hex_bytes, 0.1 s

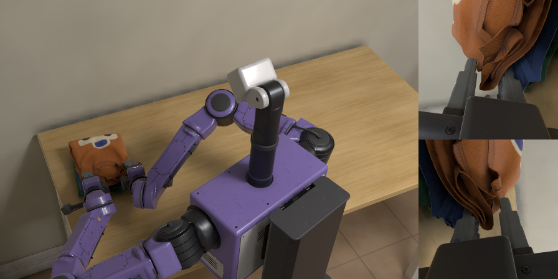R -210 1394 1273, -33 41 85, -15 -91 38, 28. L -336 1394 1224, -33 41 85, 15 91 -38, 28. Base. Camera 1466, 2 70 71, 100 -3 0

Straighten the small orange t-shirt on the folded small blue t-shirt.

7FF7E67BB800800800B437FF8197B8800800800B29800800800
